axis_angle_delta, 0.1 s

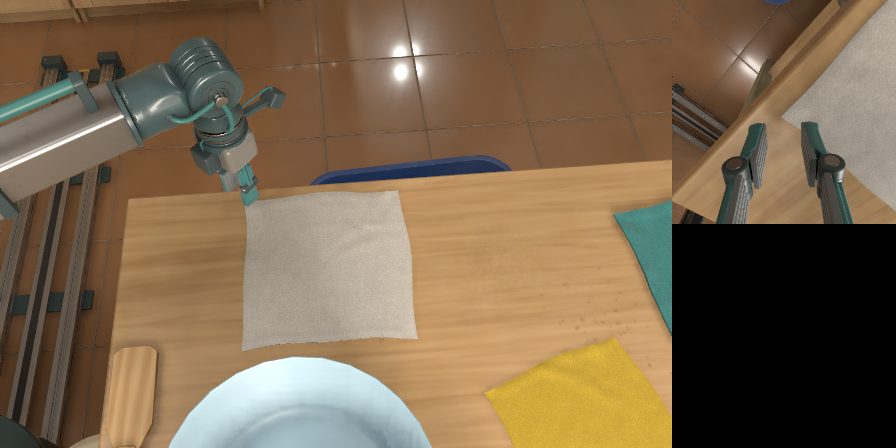R 724 325 45, 2 -1 -100, 71 -70 2, 28. Camera 854 -212 823, 1 51 -86, 100 -7 -3

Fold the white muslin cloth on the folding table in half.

position: 0.0 0.2 -2.7
